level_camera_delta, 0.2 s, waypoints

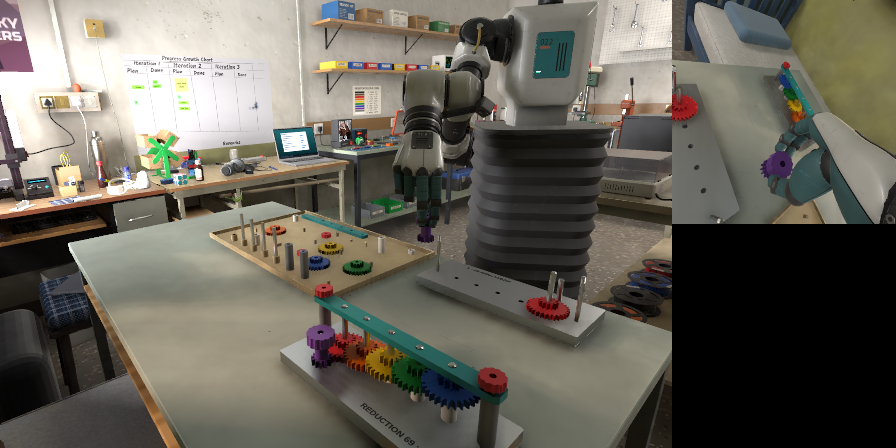R 146 188 638, 0 100 0, -23 0 -97, 29, tips 15 24 124, 24 67 125, 6 68 125, -10 42 56, -22 42 50. Base. Camera 1160, -1 30 95, 100 3 0

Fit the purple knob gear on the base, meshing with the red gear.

R528499491500490499485t502517496i499492498m500491497r500501500l500500500
